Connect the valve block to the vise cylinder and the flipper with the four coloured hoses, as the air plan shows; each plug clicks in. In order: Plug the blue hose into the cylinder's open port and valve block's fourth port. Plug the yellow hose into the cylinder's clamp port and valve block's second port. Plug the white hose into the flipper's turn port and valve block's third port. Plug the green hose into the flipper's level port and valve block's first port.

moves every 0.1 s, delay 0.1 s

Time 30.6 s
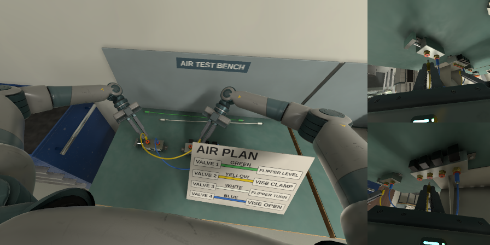C554 R521659334451564441577500436011e608592312 L452660341553564445572500570011e370575318

hold
hold
L500499499
hold
hold
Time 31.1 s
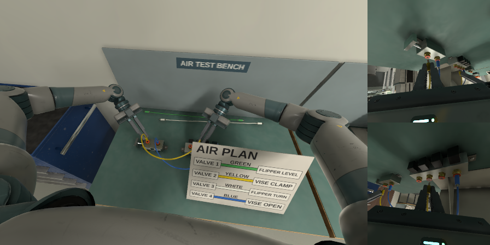C554 R521660334451564441577500436011e608592313 L451660342553564445572500570011e370575319

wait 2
R500501499 L501501499
R500504499 L501503499
R500507499 L501506499
R500508499 L501508499
R500510499e493503501 L501510498
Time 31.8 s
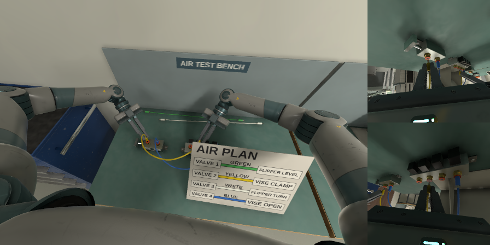C554 R521662334451564441577500436011e607593312 L451662342553564445572500570011e371576319

R501512499 L501512499
R501514498 L501514499
R501517498 L501516499
R501515498 L501515499
L501512499501500501500
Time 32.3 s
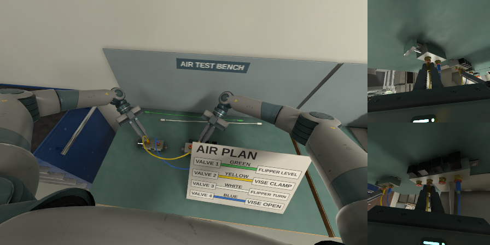C553 R520665335450563441577500436011e605595314 L451666343554563444572500570011e372579321

R501504498 L501504499
R501499498 L501498499
R501497498 L501497499
hold
hold
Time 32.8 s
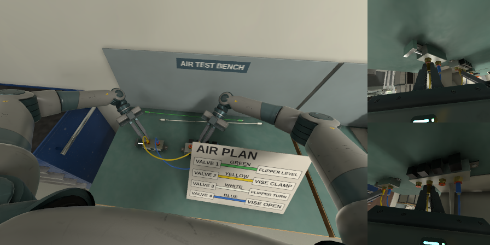C554 R521666335451564441577500436011e606595313 L452666342554563444572500569011e372579320

hold
R501497498500500500511 L500497499501500500511
hold
hold
hold
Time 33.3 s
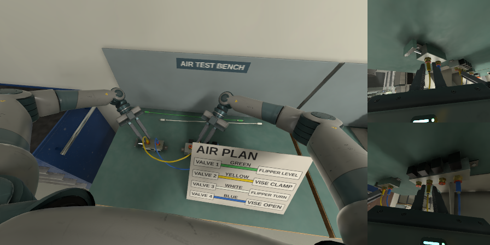C554 R521665334451565441577500436022e607594312 L452665342553564445572500569022e372578319

R504496503501502498500 L497495502501499503500e501494503
R509488510504504492500 L491487509503497508500e496482502
R515482515506506487500 L487481514506494513500
R517479516508507484500 L487479515508493516500
R521481515508508482500 L489481515509492518500
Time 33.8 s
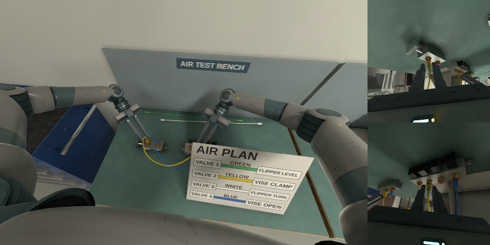C554 R524661338455572447573495432022e610586314 L448661345549572450569504573022e369571319

R527483517509509481500 L492483518509492519500
R535486518509509481500 L497486519509492519500
R542490517508509481500 L502490520509493519500
R548494514508509481500e516468498 L507494517508493519500
R552497509508509481500 L511496514508493519500
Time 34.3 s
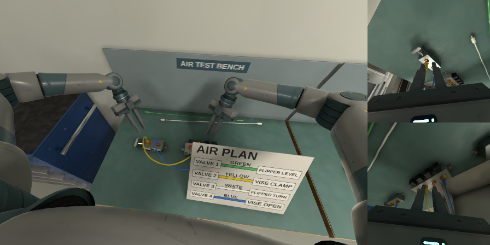C554 R535656345470587461562487423022e616574315 L446656352533587464558511580022e369563321

R555498506509509481522 L513498510509492519512e526484524
R556499503509508481500 L513498508509492519500
R556499503509508481540 L513498507509492519500
R556499504508508481540 L513498508509493519500
R556500506508509481540 L513499511510493519500
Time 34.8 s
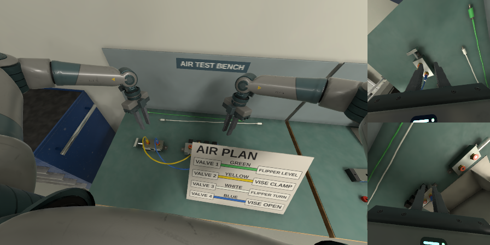C554 R558655349492597476547482413022e624563311 L450655358509597477545516588034e378556330

R556501508508509481535 L513501513509493519500
R556504511509509481500 L514505515509492518500
R557509514509509481500 L514509518509492518500
R557513517509509481500e498497502 L514513521509492519500
R557515520508508481500e493503505 L515515524509493519500
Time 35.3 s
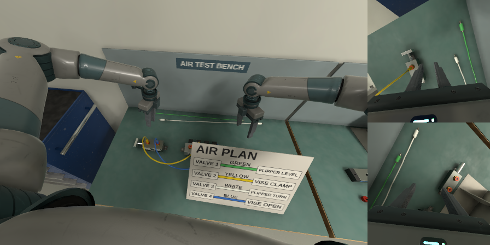C554 R582657353517598488529483406083e629558308 L456657364484598490530515594034e396553341

R557516523508508480500e489506508 L515517527509493519500
R557517525508508480500 L515517529509493519500
R554518526509509480500 L514518530510493519500
R547517527509509480500 L513517530510493519500
R538517525509508481500 L511517529510493518500
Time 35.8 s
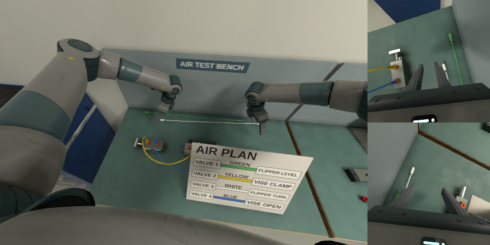C554 R607665364543590495512489401083e625560310 L462665376457590498515510598034e423559350

R528517524509508481500 L508518527509493518500
R517514519508506484500 L506514520508494515500
R508508511 L503508511
hold
hold
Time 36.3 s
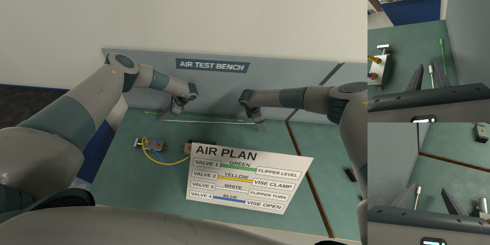C554 R619672373563577499499499400083e614569316 L465672386436577502504501600034e448570350

hold
hold
hold
hold
R499499500 L498499499
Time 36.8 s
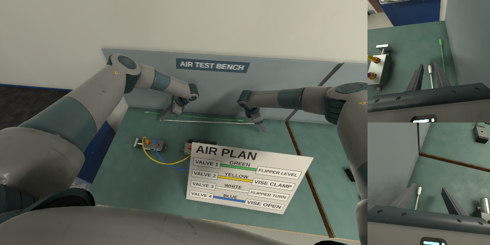C554 R619672374564577500500500400083e614569316 L465672387436577503504500600034e448570350

R498499500
L498499499
hold
hold
hold
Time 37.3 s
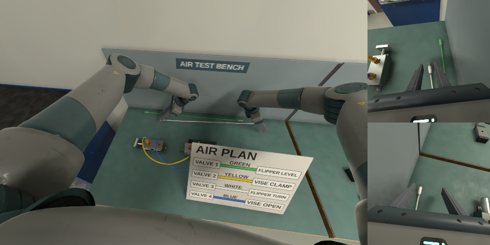C554 R619672374564577500500500400083e614569317 L465672387436577503504500600034e448570350

R499507499500503500505 L499509499
R498516500500504499500 L499517500
R498521500500504499500 L499522500
R498519500 L500519500
R499511499 L500512499500500500500
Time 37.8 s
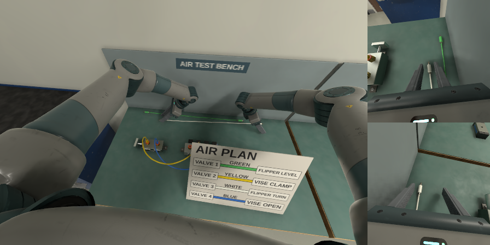C554 R619679375564576497495500400088e609575317 L465678387436577502504500600034e450575349

R499505499
R500500499
R500499499500500500478 L499499499500500500495
hold
R499499499
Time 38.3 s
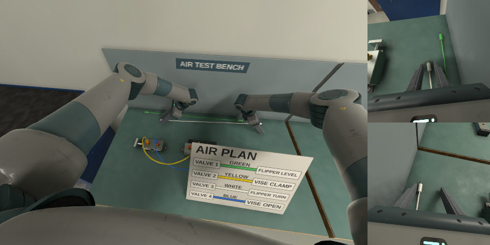C554 R619680375565576497495500400066e608576318 L465680387435576502504500600029e451576348

hold
R499499499501500500477 L500499499500500500496
hold
R499499498
hold
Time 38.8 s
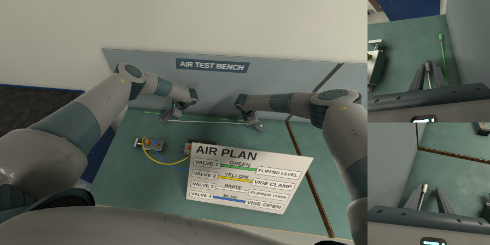C554 R618680375565576497495500400043e609576318 L465680387435576502504501600025e451577348

hold
hold
R499499499500500501477 L499499498501500499495
hold
L499499499500500500500
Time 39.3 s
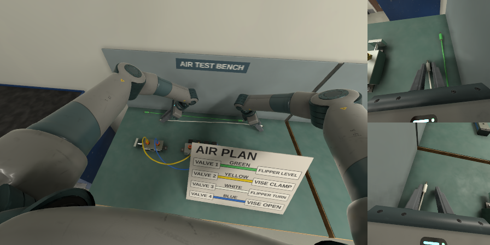C554 R618680375564577497495500400024e609576318 L465680387436577502504500600020e451577348

hold
hold
hold
hold
R499499499500500499480 L499499499500500500480
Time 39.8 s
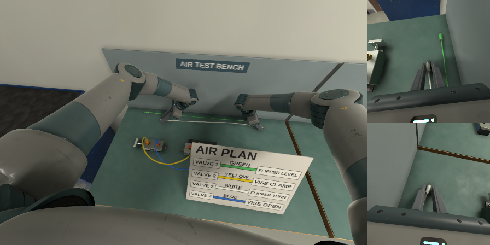C554 R618680375564577497495500400020e609576317 L465680387436576502504500600020e451577348

hold
hold
hold
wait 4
L499498498
hold
